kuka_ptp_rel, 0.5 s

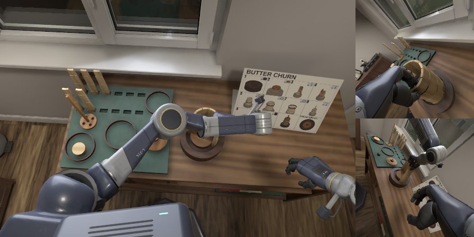R joints 91 97 -93 100 126 -61 -55, 404 -341 352, 0 0 -100, 57 82 0, 32, tips 15 23 124, 24 70 126, 6 70 125, -10 40 66, -22 38 59. L joints -26 85 -109 33 81 -106 143, 517 -53 246, -1 1 -100, -10 -100 -1, 4, tips 14 -36 124, 24 -55 125, 6 -55 125, -10 -42 56, -22 -42 51. Torso joints 729. Base. Camera 123 -34 1195, 36 14 -92, 38 -93 0

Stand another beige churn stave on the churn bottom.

R: PTP_REL {A1 0.04, A2 0.01, A3 0.02, A4 0.07, A5 -0.01, A6 0.02, A7 0.02}
L: PTP_REL {A1 0.43, A2 1.16, A3 0.56, A4 0.81, A5 0.00, A6 -1.11, A7 -0.13}
L: GRIP(14.5)
L: SET_thumb({thumb_x -1.8, thumb_y 28.5, thumb_z 9.3})
L: SET_index({index_x 2.9, index_y -17.8, index_z 5.4})
L: SET_middle({middle_x 1.0, middle_y -17.5, middle_z 6.4})
